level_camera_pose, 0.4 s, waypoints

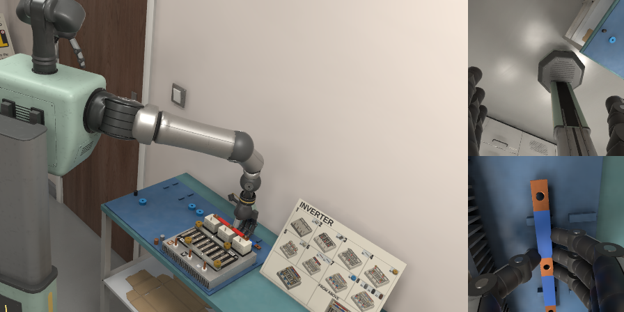R 197 1213 1572, 0 100 -1, 71 0 71, 9, tips 0 -14 144, 23 12 146, 0 12 146, -23 12 146. L -523 692 1795, 0 100 0, 94 0 -33, 126, tips 0 76 145, 23 -74 147, 0 -74 147, -23 -74 147. Base. Camera 1239, 7 49 87, 99 -14 0
R549803643500600499571500571009t500500500i500500500m500500500r500500500 L369673699500600500594500467126t500500500i500500500m500500500r500500500 B500500500

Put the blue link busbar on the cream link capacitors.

R549802643500600499570500571000t500520490i500489496m500488495r500488495
